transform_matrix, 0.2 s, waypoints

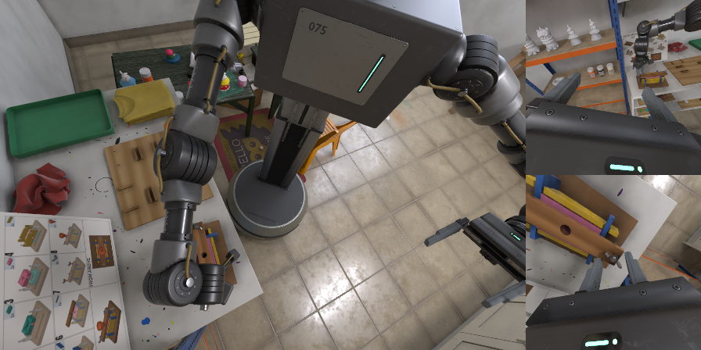R 629 -102 110, 0 0 -100, 14 99 0, 41. L 464 329 452, 65 -71 -28, -75 -53 -39, 110. Camera 625 -62 862, -45 -1 -89, -30 94 14
right matrix: -0.990 0.141 0.004 0.629 0.141 0.990 -0.002 -0.102 -0.004 -0.001 -1.000 0.110; gripper: 0.041
left matrix: -0.127 -0.752 0.647 0.464 -0.464 -0.531 -0.709 0.329 0.876 -0.390 -0.282 0.452; gripper: 0.110

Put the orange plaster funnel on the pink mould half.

right matrix: -0.997 0.071 0.012 0.624 0.071 0.997 0.000 -0.109 -0.012 0.000 -1.000 0.128
left matrix: -0.127 -0.752 0.647 0.464 -0.465 -0.531 -0.708 0.329 0.876 -0.390 -0.282 0.452
